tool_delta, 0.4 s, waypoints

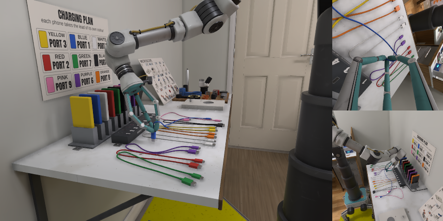R -45 233 671, 45 80 -40, 3 -46 -89, 3, tips 0 -13 199, 6 2 200, -6 1 199. Base. Camera 286, 0 25 97, 100 2 0

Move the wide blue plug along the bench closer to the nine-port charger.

R496495508500500500498t500503499i499500499m505495498 B500499500
